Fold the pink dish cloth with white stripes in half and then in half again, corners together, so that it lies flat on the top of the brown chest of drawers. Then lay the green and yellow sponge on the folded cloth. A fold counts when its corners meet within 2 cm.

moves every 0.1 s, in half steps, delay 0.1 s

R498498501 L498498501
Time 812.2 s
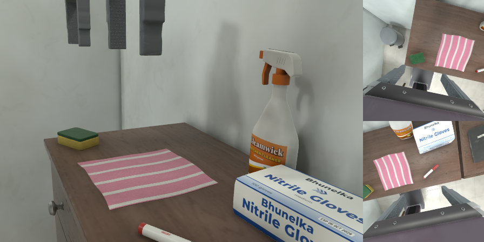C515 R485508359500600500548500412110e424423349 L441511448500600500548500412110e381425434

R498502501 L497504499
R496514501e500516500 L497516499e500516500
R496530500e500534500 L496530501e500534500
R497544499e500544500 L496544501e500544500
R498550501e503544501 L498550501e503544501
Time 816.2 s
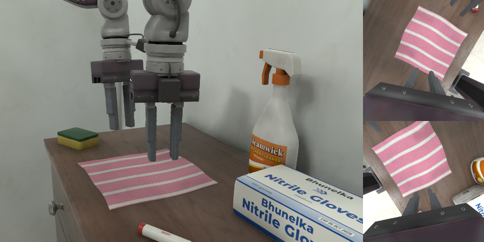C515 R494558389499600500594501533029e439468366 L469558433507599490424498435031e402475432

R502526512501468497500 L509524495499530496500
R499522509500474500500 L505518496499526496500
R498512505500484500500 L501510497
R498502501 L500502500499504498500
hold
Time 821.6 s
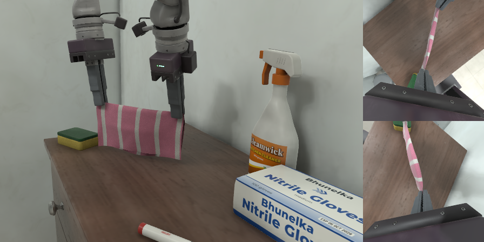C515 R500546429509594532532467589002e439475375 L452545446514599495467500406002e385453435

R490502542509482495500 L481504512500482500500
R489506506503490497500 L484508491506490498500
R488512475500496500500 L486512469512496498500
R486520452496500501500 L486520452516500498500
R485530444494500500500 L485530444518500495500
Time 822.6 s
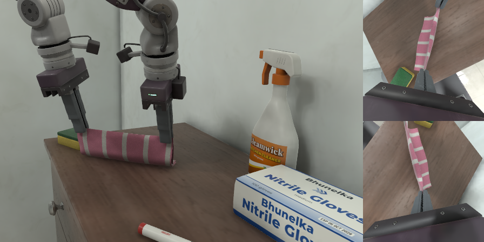C515 R494561416507595529523470592002e437468370 L445560428520596522476526406002e384452419

R485544454494500500500 L485544454518500495500
R488534462494500502500 L488536464513500495500
R491524471 L490526474509500496500
R492514486496500500500 L492514486506500498500
R496504495497500499500
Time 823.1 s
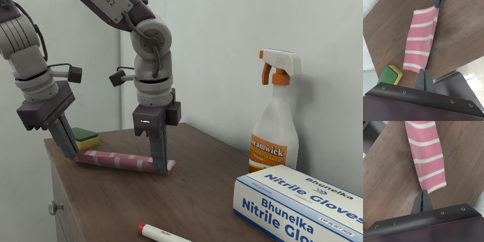C515 R492569407506596526524474593002e439469367 L443569419523592533477538410002e388457409

hold
hold
hold
R496496495500500500509 L496498495500500500509
R494496489500500500520 L495496487500500500520
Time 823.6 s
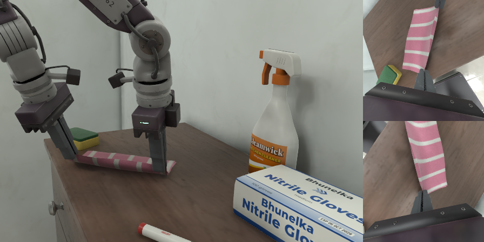C515 R492569406506597525524474594004e439468367 L442569419523592532477537410002e388457409

R494496485 L494496485
R494494485498500501500 L495494487498500501500
R493484494490500502500 L495484493488500502500
R495474504484500504488 L500476500477500507488
R495476510481500505500 L503478507469500508500
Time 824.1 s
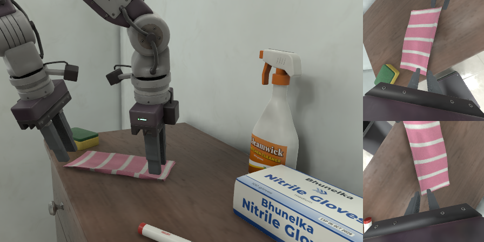C515 R491565404504598518524481595022e437467368 L442565417520596522476527407010e386455411

R495486508477500507486 L504488509467500508497
R496502506476500505500 L504500505467500508500
R496514501478500504500 L503512501469500508500
R494530496486500503500 L500528494478500504500
R494540489492500501500 L498540488488500502500
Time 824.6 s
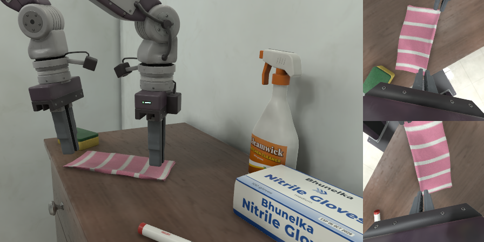C515 R490569405500600501525499597007e439475375 L443569417514599498475501403008e388455421

R492540486 L494542485
R495532487500500500500 L494532485
R496518491 L494518489
R495502493 L496504495499502498500
R493482494500506500500 L501482502500506500500
